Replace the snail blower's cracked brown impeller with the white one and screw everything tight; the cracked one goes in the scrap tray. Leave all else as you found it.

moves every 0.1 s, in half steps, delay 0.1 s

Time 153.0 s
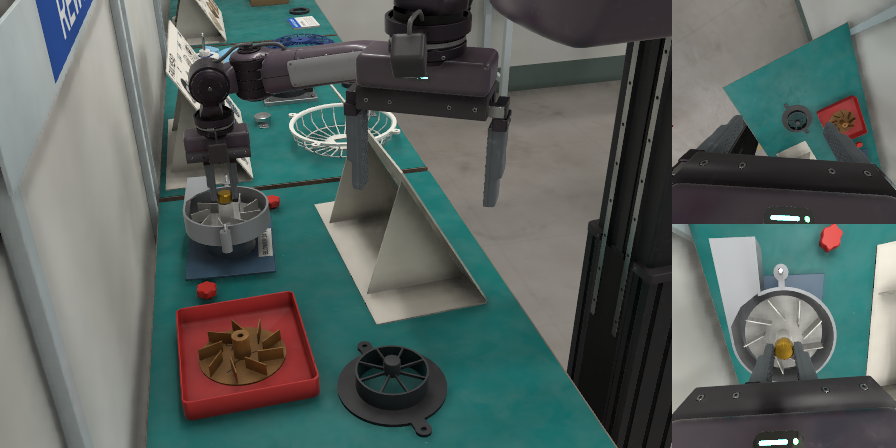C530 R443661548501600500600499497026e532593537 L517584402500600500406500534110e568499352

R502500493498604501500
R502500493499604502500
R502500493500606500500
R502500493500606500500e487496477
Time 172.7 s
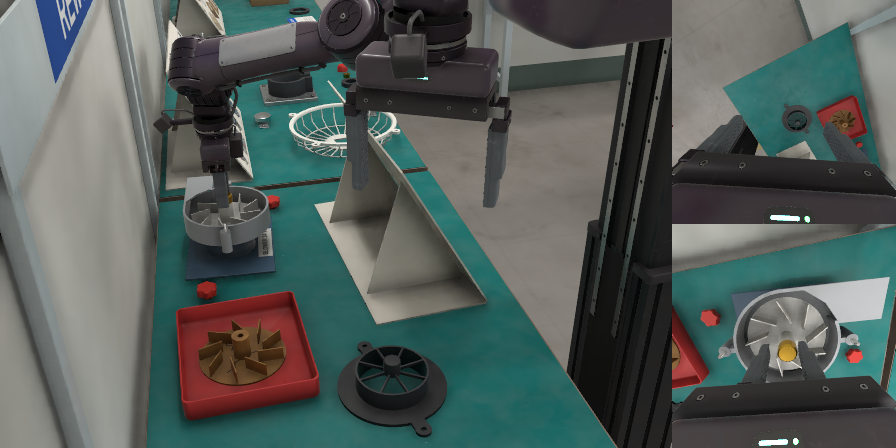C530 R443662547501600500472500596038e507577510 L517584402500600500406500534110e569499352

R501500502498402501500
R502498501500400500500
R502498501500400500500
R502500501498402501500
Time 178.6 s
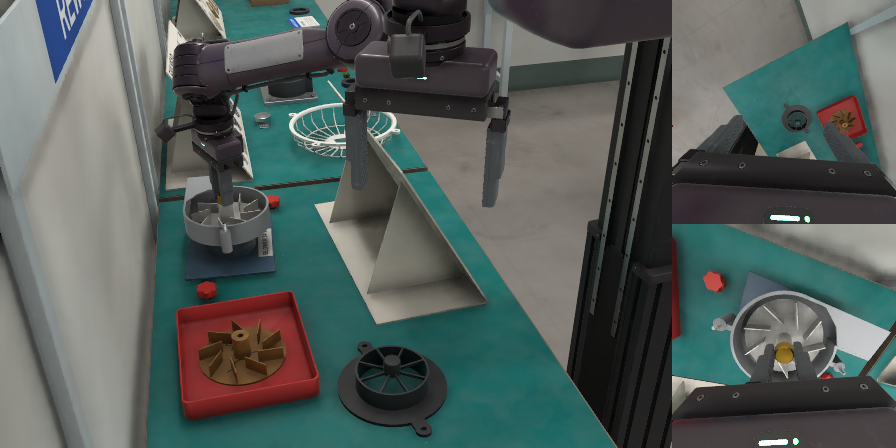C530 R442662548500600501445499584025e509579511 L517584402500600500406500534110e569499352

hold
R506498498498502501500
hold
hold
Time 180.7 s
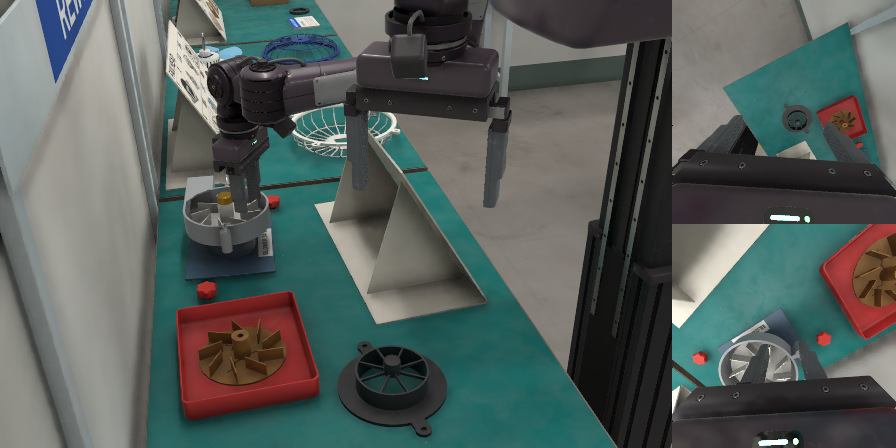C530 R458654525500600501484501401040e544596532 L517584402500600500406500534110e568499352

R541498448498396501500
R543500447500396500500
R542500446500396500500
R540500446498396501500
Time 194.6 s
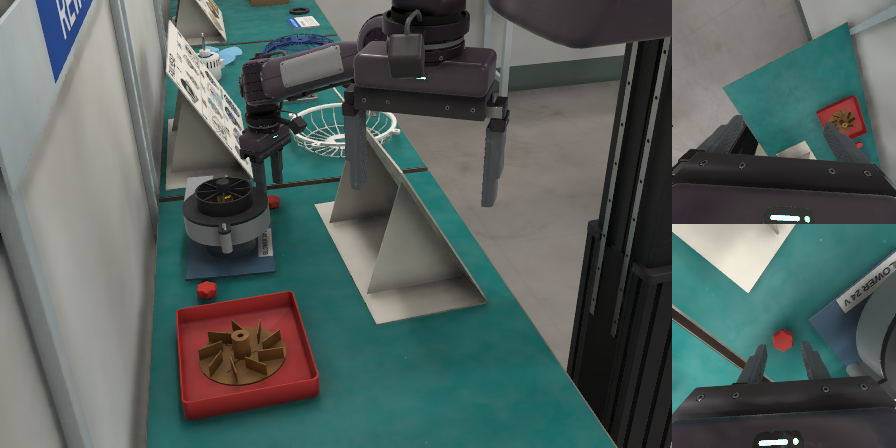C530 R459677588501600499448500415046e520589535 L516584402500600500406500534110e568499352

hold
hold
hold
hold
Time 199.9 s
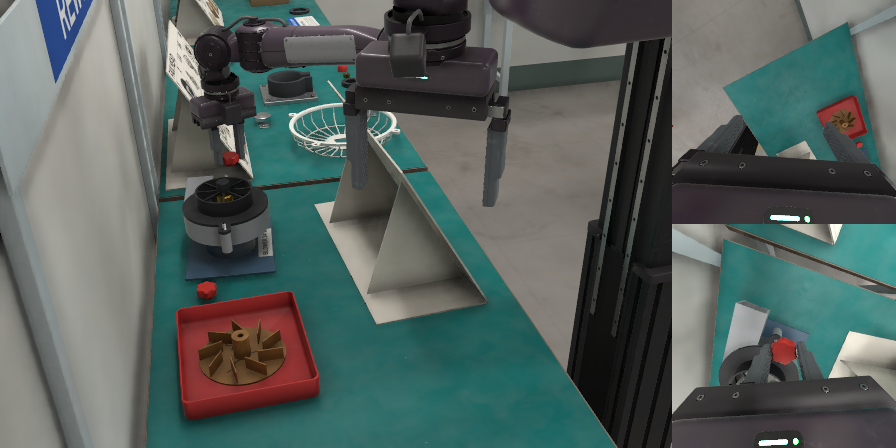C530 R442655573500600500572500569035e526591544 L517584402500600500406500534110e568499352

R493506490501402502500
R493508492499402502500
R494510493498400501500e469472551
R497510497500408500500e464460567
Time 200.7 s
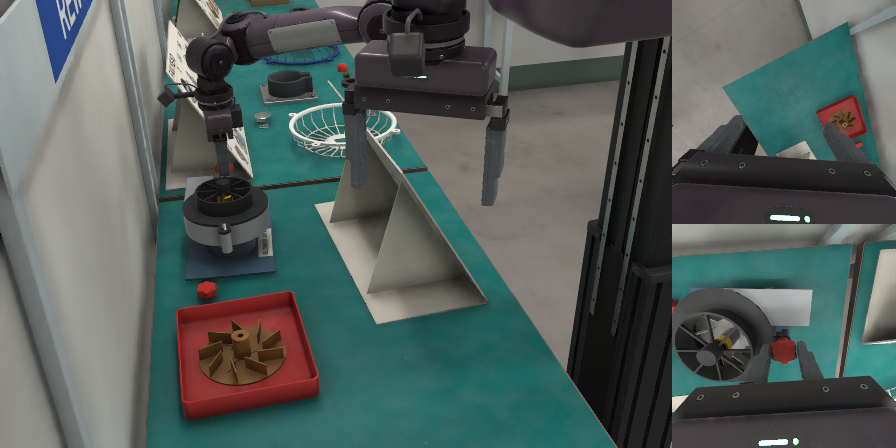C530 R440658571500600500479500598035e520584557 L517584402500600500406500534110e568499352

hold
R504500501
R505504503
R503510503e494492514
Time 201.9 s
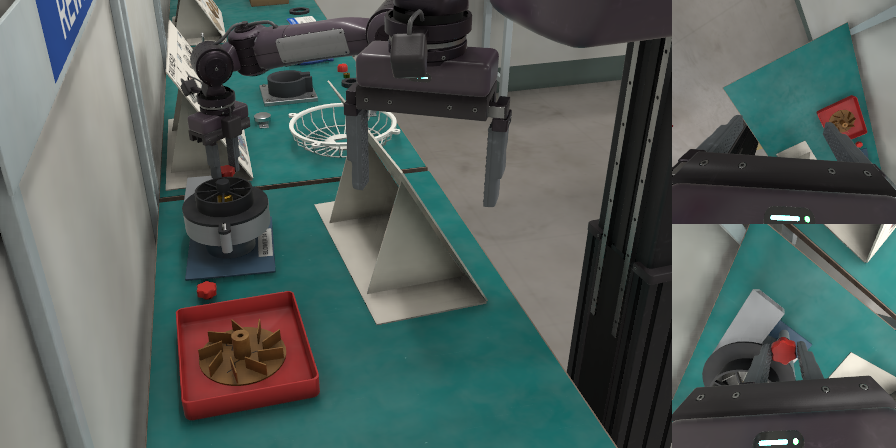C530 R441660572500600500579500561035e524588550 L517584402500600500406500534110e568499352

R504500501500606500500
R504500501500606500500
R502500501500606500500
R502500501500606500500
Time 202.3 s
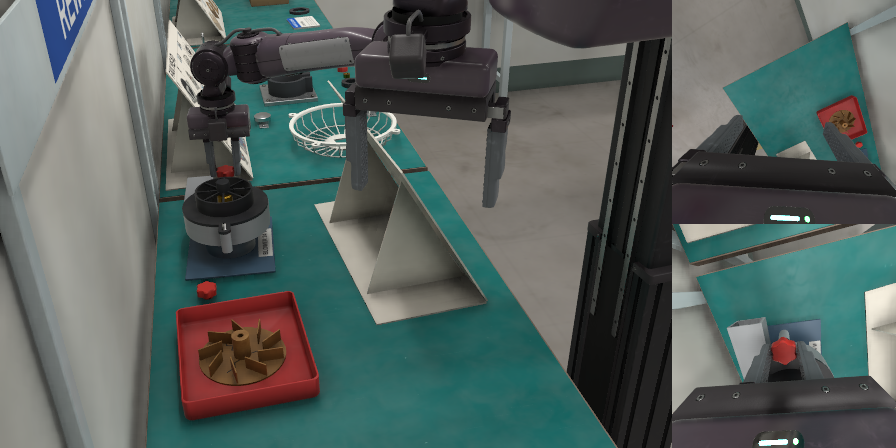C530 R441660572500600500599500485035e525590544 L517584402500600500406500534110e568499352

R502500499500606500500
R502500499498606501500
R502500499498604501500
R502500499500604500500
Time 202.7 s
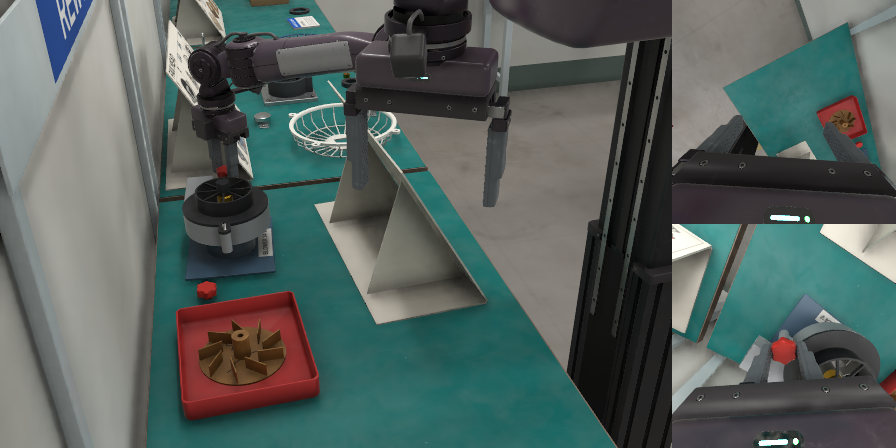C530 R441660572500600500566500425035e525591541 L517584402500600500406500534110e568499352

R502500499500604500500
R502500499498604501500
R502500499498604501500
R502500499500604500500e463484482
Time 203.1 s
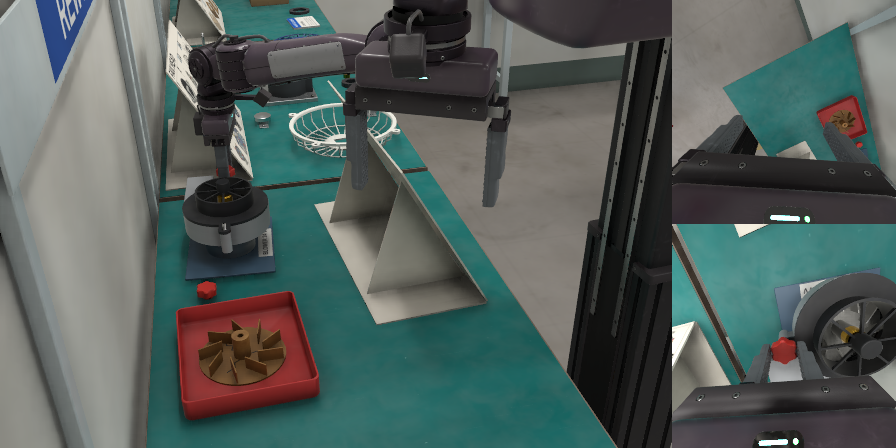C530 R440660572500600500492500400035e522590538 L517584402500600500406500534110e568499352

R502500499500604500500
R502500501498604501500
R502500501498604501500
R502500501500604500500
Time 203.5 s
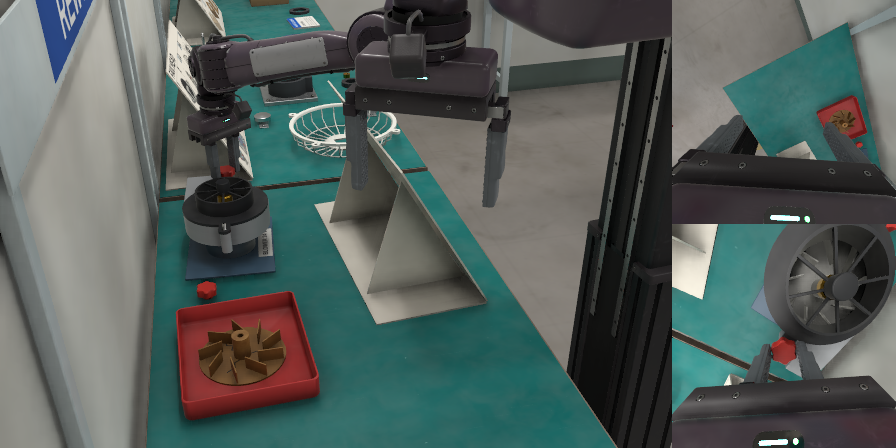C530 R440660572500600500417500444035e514586533 L517584402500600500406500534110e568499352

R502502501500604500500
R502502499498604501500
R502502499500604500500
R502502501500604500500
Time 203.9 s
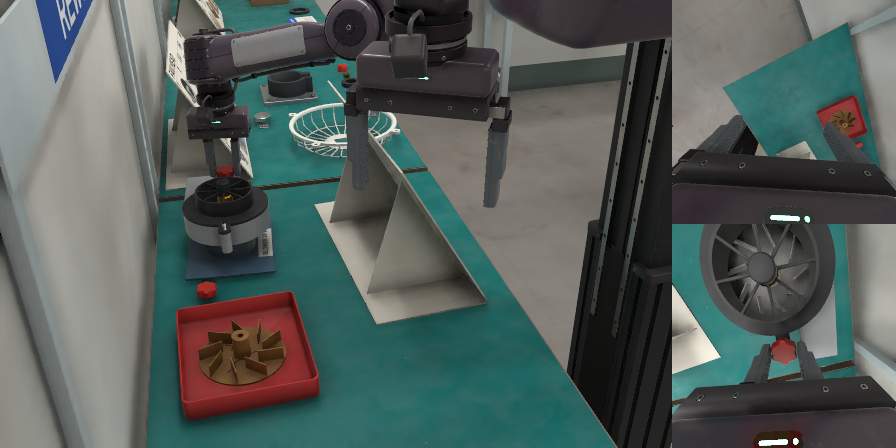C530 R441661572500600500401500511035e507581530 L517584402500600500406500534110e569499352

R504502501500604500500
R504502501500604500500
R505502503500604500500
R505502503500604500500
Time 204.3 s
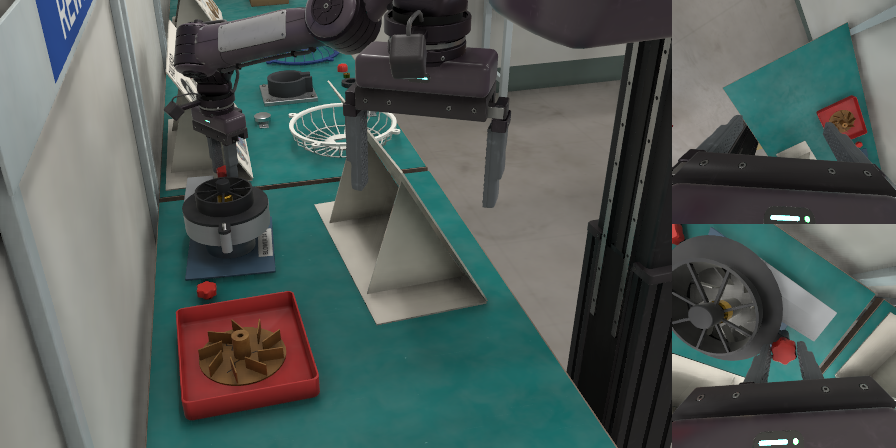C530 R441661572500600500438500579035e501575527 L517584402500600500406500534110e569499352

R504502501500604500500
R504502501500604500500
R504502499500598500515
R504502499500560500511
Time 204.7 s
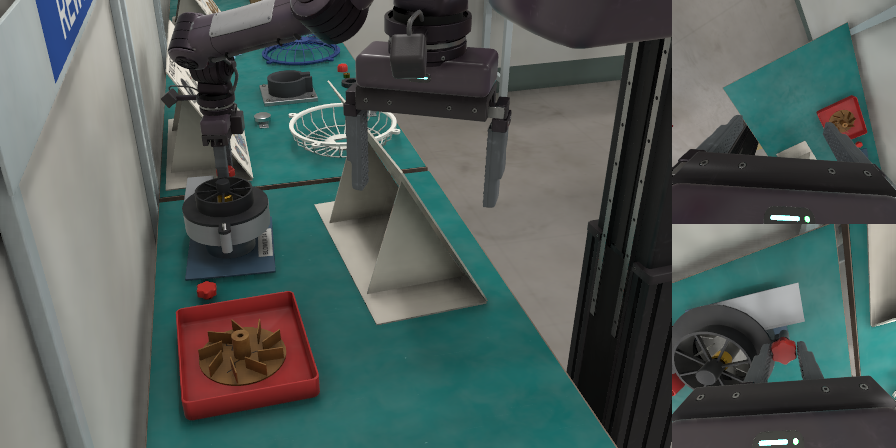C530 R441661572500600500521500598035e495569526 L517584402500600500406500534110e569499352

R504502499500520500500
hold
hold
hold
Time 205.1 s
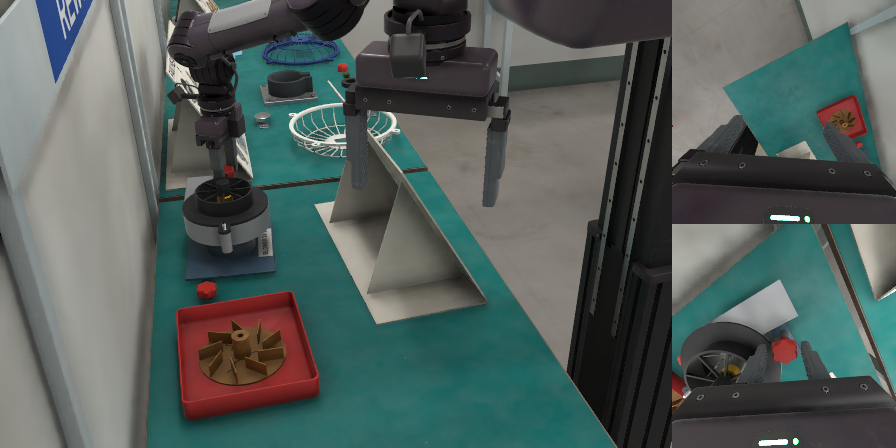C530 R441661572501600500530500595046e495569525 L517584402500600500406500534110e569499352

R501498502501492502500
R501498502501456502500
R502498499500418500500
R502498499500400500500
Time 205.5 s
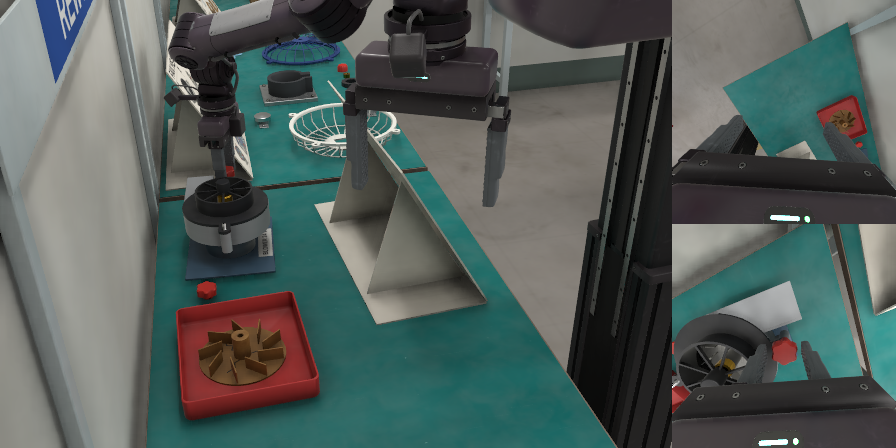C530 R441661572500600500498500600046e496570525 L517584402500600500406500534110e569499352

R502498501500396500500e520524511
R502498501500396500500
R502498501500396500500
R502498501498398501500
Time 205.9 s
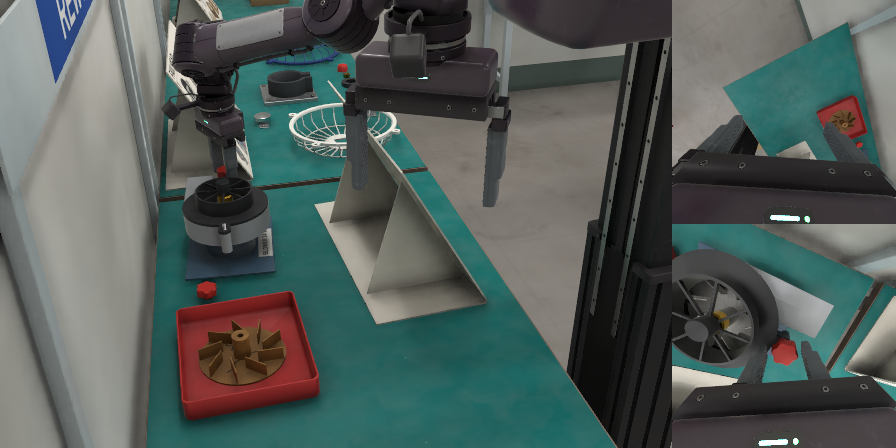C530 R441661572500600500427500568046e501576527 L517584402500600500406500534110e569499352

R502498501498398501500
R502498501501398502500
R504498499501398502500
R504498499498398501500
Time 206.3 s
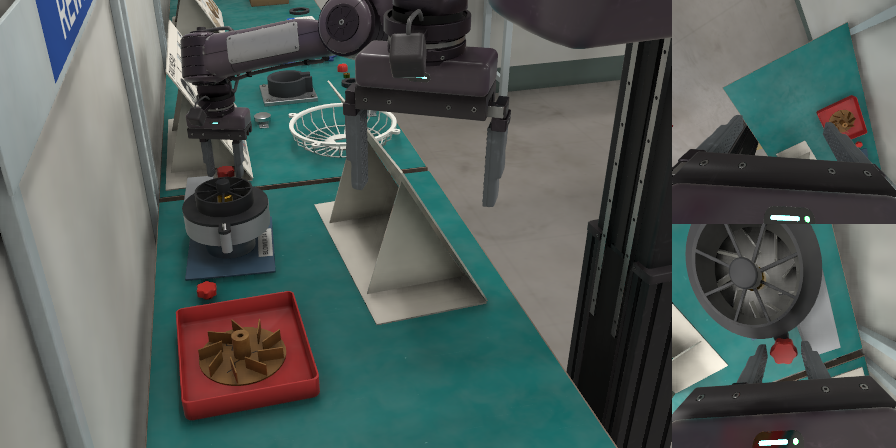C530 R441661572500600500400500497046e507581529 L517584402500600500406500534110e569499352

R502496501500398500500
R502498501500398500500
R502498501500398500500
R502498501498398501500
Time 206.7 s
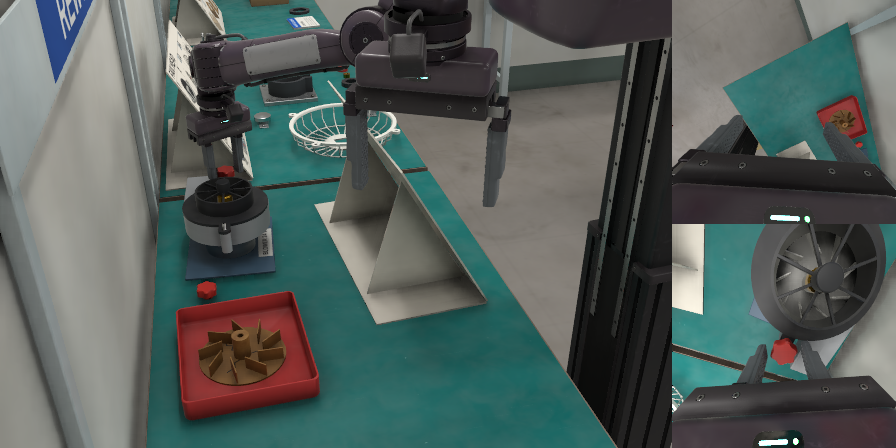C530 R441661572500600500431501427046e515586534 L517584402500600500406500534110e569499352

R502500499498398501500
R502500499501398502500
R502498499501398502500
R502498501498398501500
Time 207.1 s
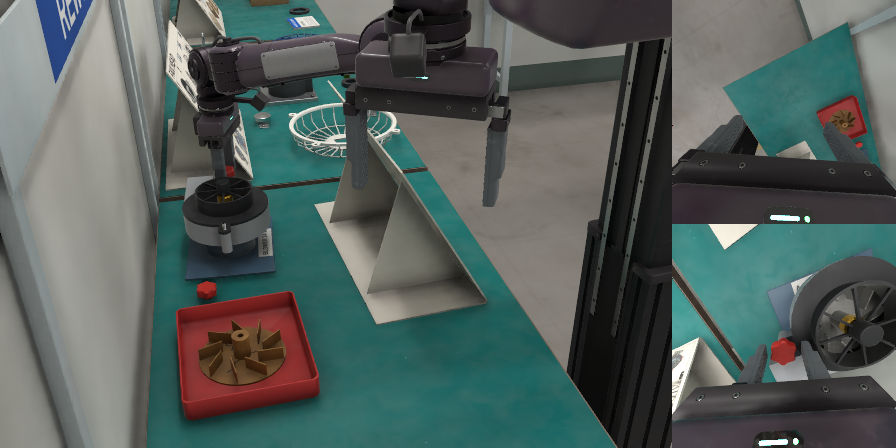C530 R441661572500600500503500400046e521590537 L517584402500600500406500534110e569499352

R502498499498398501500
R502500499501400502500
R502500501501398502500
R501498502498398501500
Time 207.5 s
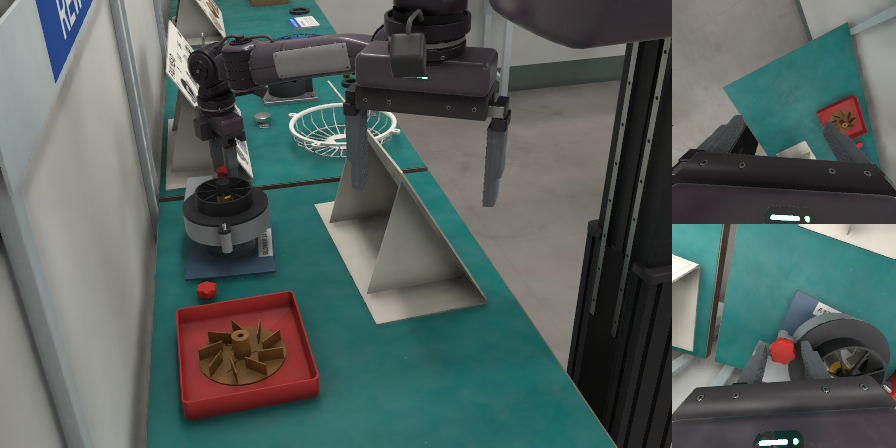C530 R441661572500600500573500432046e525591541 L517584402500600500406500534110e569499352

R500498500498398501500
R502498499500398500500
R502498501500398500500
R502498499498398501500
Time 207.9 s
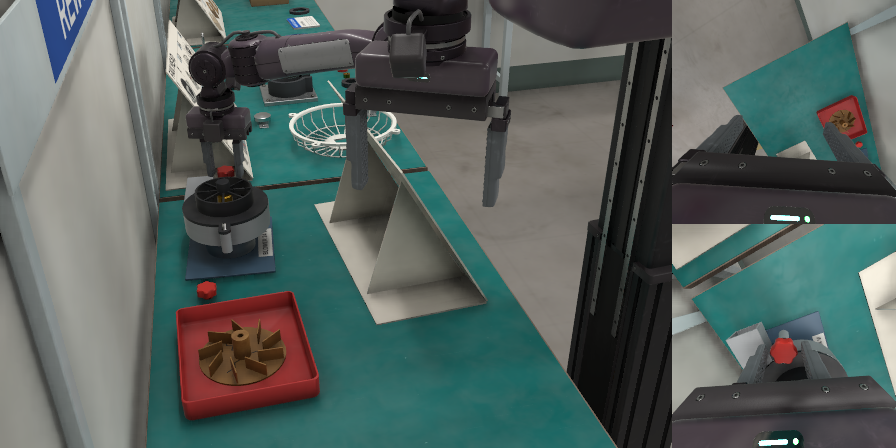C530 R441661572501600500600499503046e525590545 L517584402500600500406500534110e568499352

R502498499498398501500
R502498499498398501500
R502496499498398501500
R502496499501398502500e487486525
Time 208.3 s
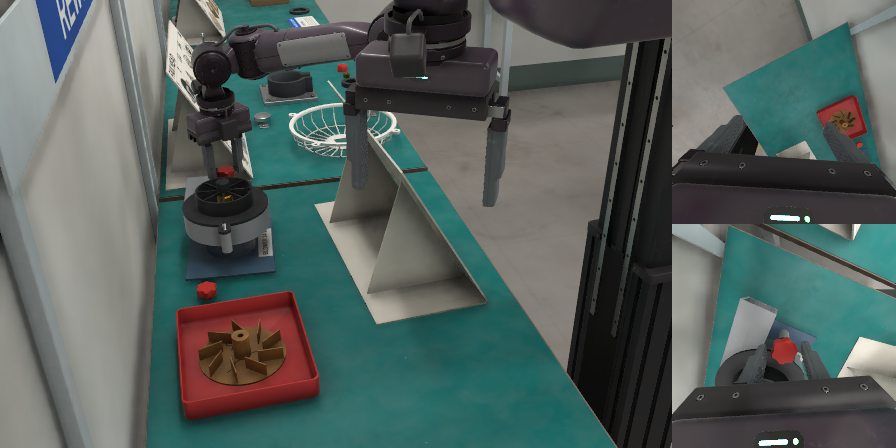C530 R441661572500600500568500573046e523588551 L517584402500600500406500534110e568499352

R502498501500406500500
R502498499498442501500
hold
R502498499500498500500
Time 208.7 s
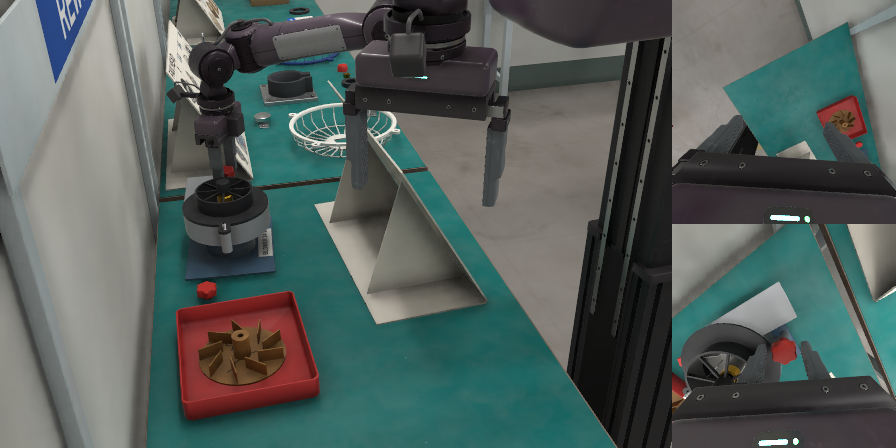C530 R441661572500600500529500596046e522586555 L517584402500600500406500534110e568499352

R502498499500500500460
R504498499500502500460
R504496499500502500460
hold
R502498499500500500465
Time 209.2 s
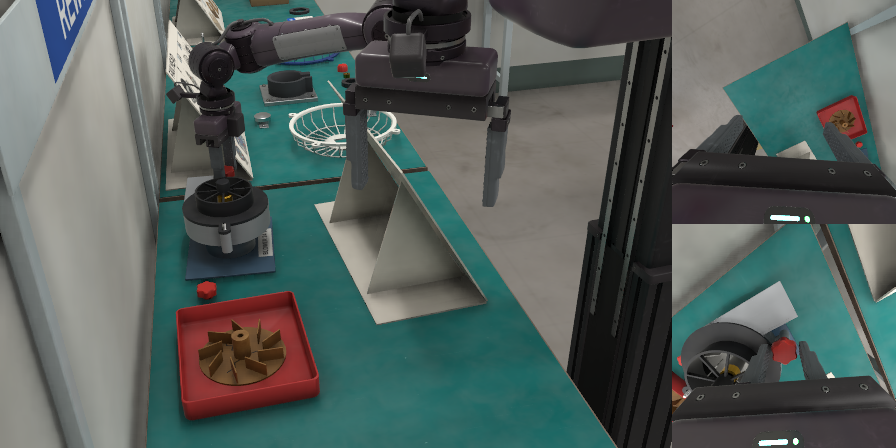C530 R441661572500600500530500596035e522586554 L517584402500600500406500534110e568499352

hold
hold
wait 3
R502498499500544500500
R502498501500586500500
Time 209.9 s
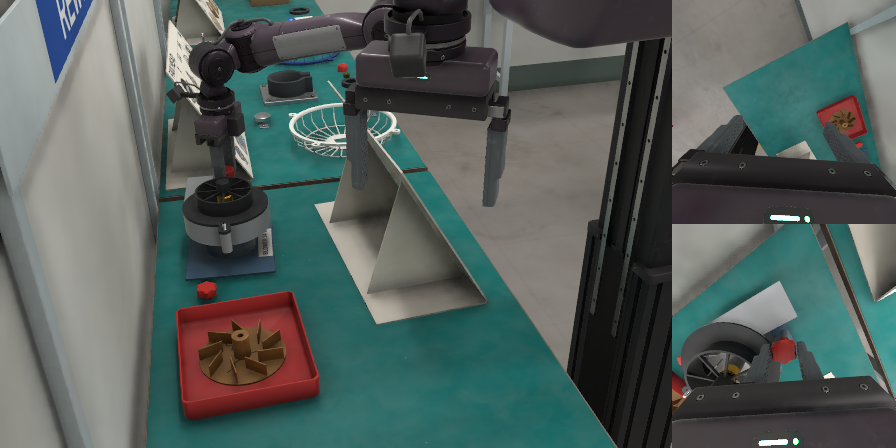C530 R441661572500600500530500596035e522586555 L517584402500600500406500534110e568499352

R502498501500602500500
R502498501500604500500
R502498499500602500500
R502500499500602500500
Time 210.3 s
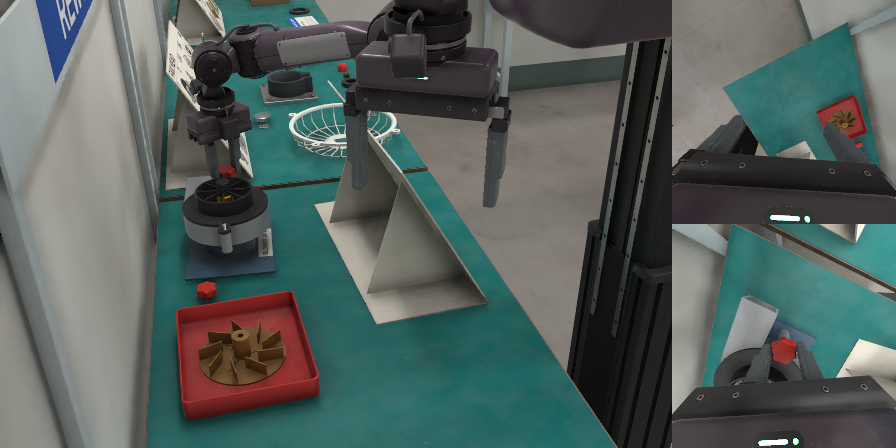C530 R441661572500600500590500544035e525589547 L517584402500600500406500534110e568499352

R502498501500602500500
R501498502500602500500
R502500501500604500500
R502500501500602500500
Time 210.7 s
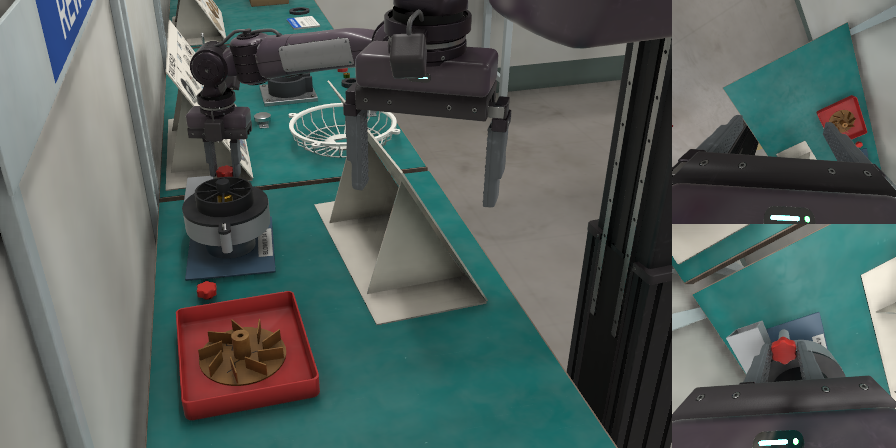C530 R441661572500600500597500477035e525590544 L517584402500600500406500534110e568499352

R502500501499602498500e485498479
R502500501499602498500
R504500501499602498500
R504500501500602500500
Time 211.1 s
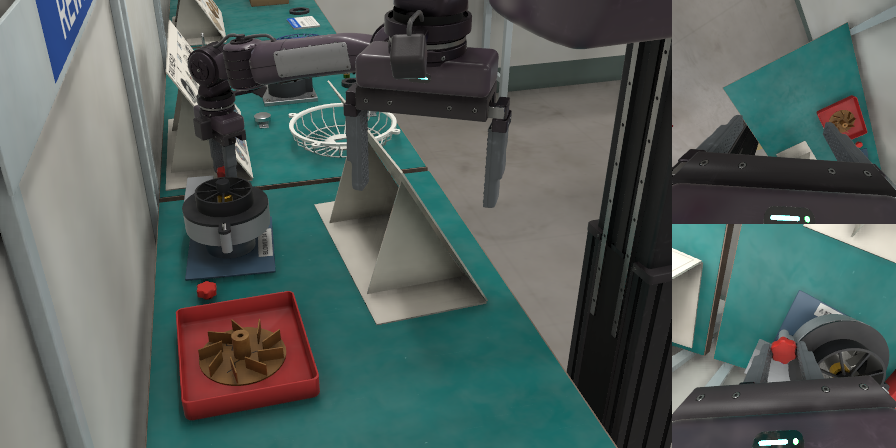C530 R440661572500600500544500410035e523590539 L517584402500600500406500534110e569499352

R504500501498602501500
R504500501498602501500
R504498501498602501500
R504498501498604499500
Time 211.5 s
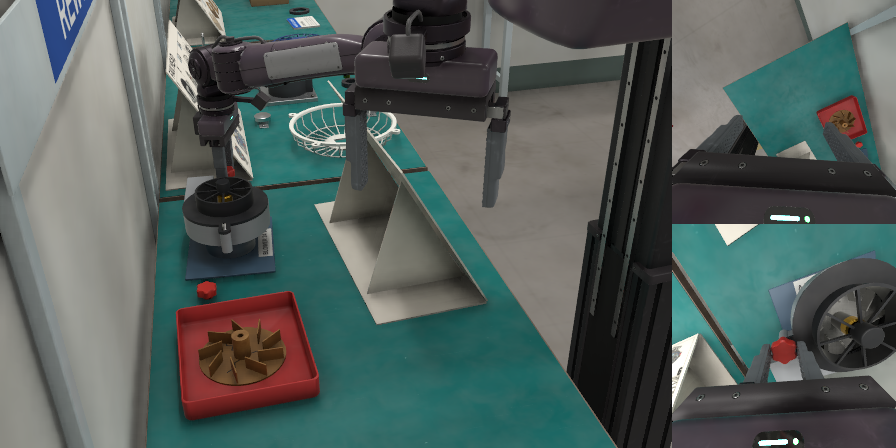C530 R440661572500600500468500405035e519589536 L517584402500600500406500534110e569499352

R504498501498604501500e457476482
R504500501498602501500
R504498499498602501500
R504498499498602501500
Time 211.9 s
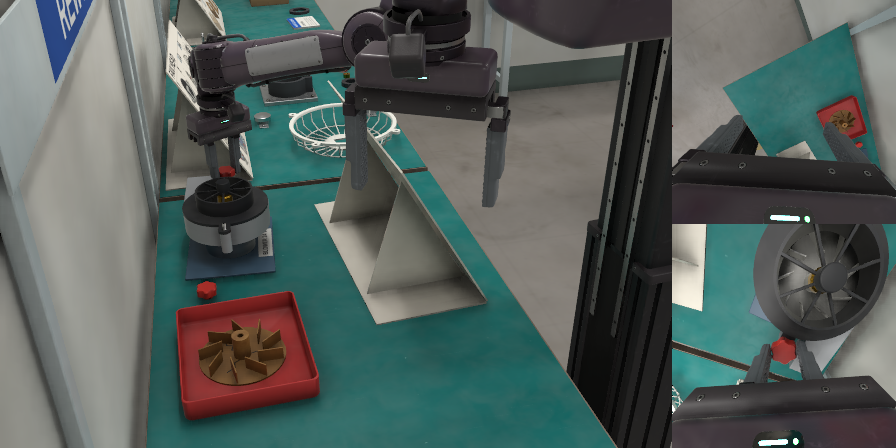C530 R440661572500600500410500456035e511584532 L517584402500600500406500534110e569499352

R504498499498602501500
R502500499501602502500
R502500501501602502500
R502500501501602502500
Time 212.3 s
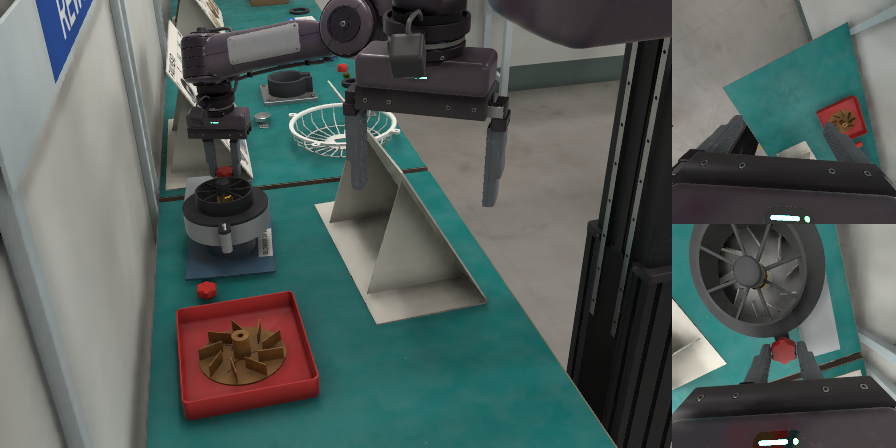C530 R441661572501600500403500523035e505579529 L517584402500600500406500534110e569499352

R502500501501604502500
R502500501501604502500
R502500501501602502500
R502500501501602502500
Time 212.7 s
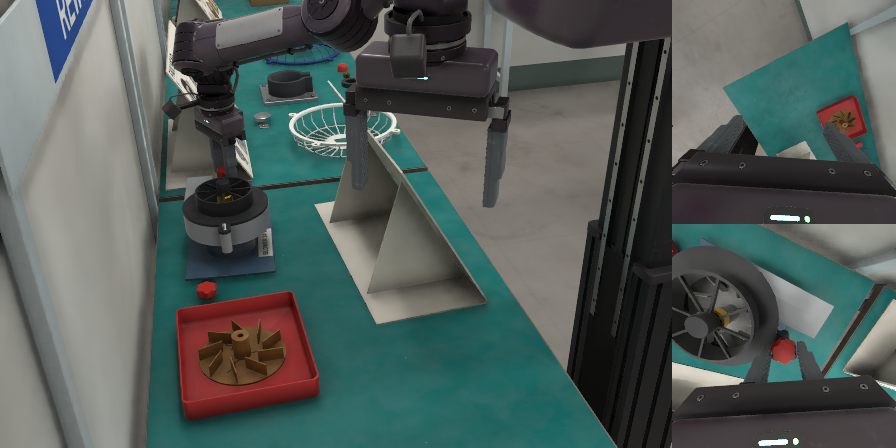C530 R441661572501600500456501590035e498572527 L517584402500600500406500534110e569499352

R504500501501602502500
R504500501500594500514
R504500501500560500511
hold
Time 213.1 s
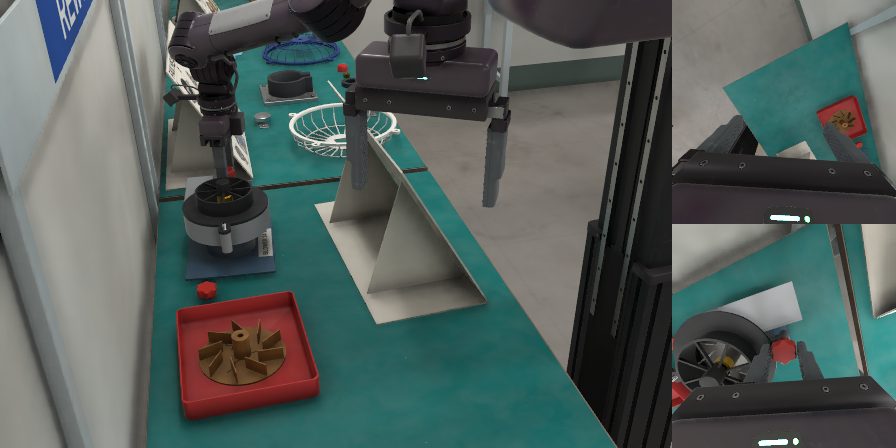C530 R441661572500600499526501597035e495568525 L517584402500600500406500534110e569499352

hold
R501498502502492499500
R501498502500456500500
R501498502501416502500
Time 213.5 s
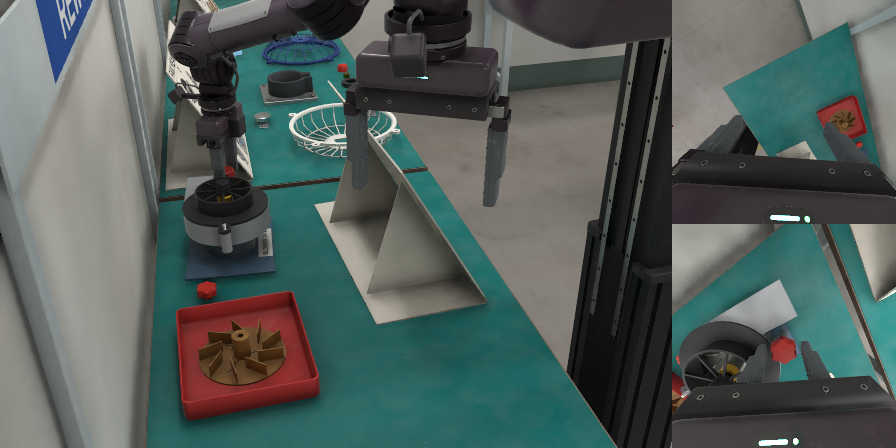C530 R441661572501600500523500597046e495569526 L517584402500600500406500534110e569499352

R502498501501400502500e521524506
R502498499500398500500
R502498501500398500500
R502498501500396500500
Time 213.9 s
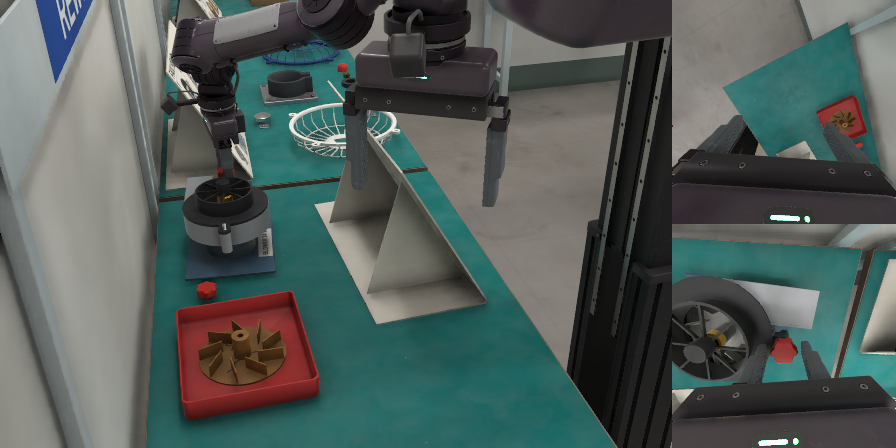C530 R441661572500600500451500587046e500574527 L517584402500600500406500534110e569499352

R502498499500396500500
R502498499498398501500
R502498499498398501500
R502498501501398502500e530528516
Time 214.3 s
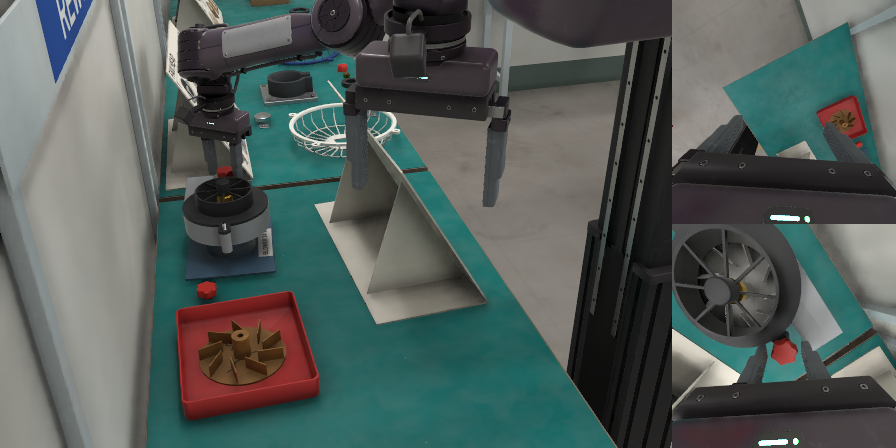C530 R441661572500600500404500526046e505579529 L517584402500600500406500534110e569499352

R502498499501398502500
R502498499500398500500
R502498501500398500500
R502498501498398501500
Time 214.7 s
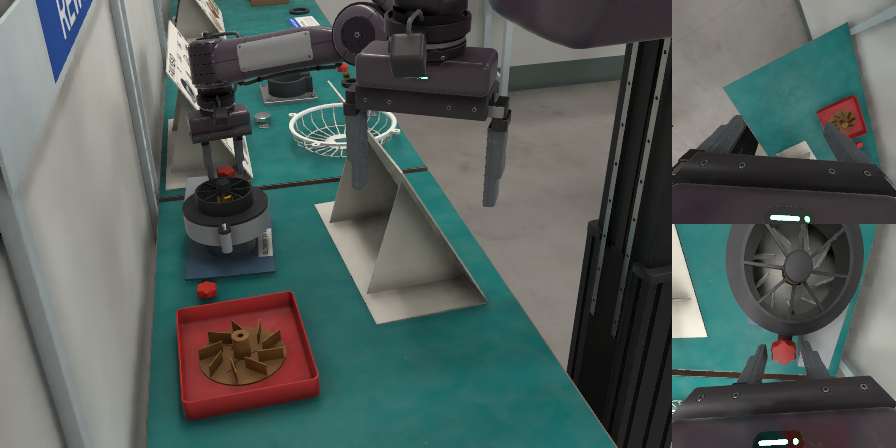C530 R440661572500600500413500450046e513585533 L517584402500600500406500534110e569499352

R502500499498398501500
R502500499500398500500
R502498501500398500500
R502498501499398502500
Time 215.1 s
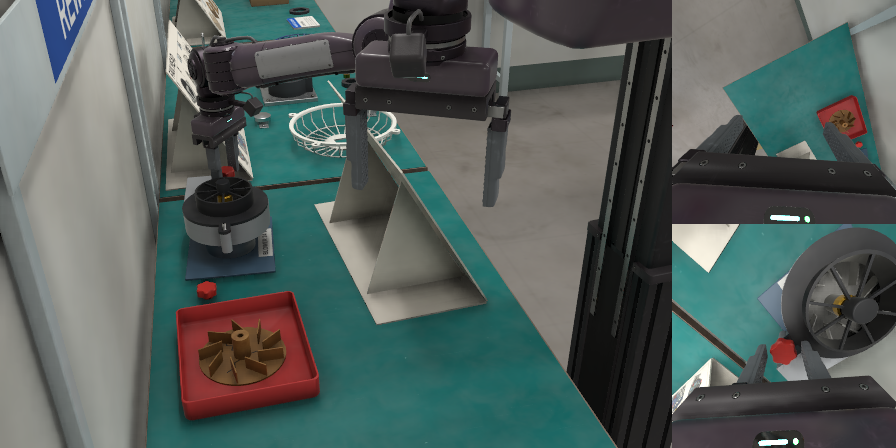C530 R440661572501600500465500406046e518588536 L517584402500600500406500534110e569499352

R502498499499400502500
R502498499500400500500
R502498501500398500500
R502500501498398501500
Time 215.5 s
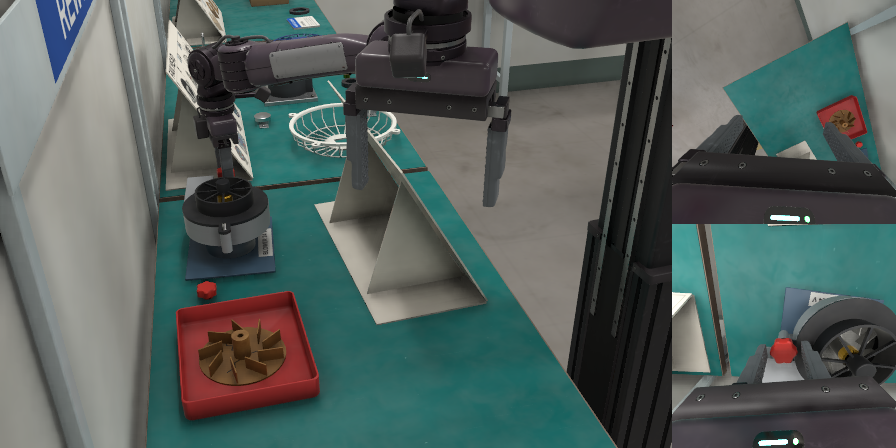C530 R441661572501600500550500413046e524590540 L517584402500600500406500534110e569499352

R502500499499398502500
R502498499499398502500
R502498501500398500500
R502498501500398500500
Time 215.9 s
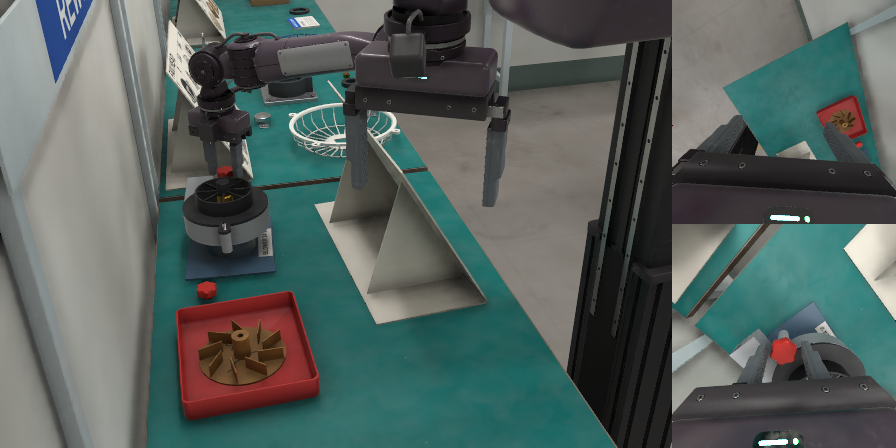C530 R441661572500600500597500474046e525590544 L517584402500600500406500534110e568499352

R500498500498398501500
R500498500498398501500
R502498499500398500500e492490521
R504498501500398500500
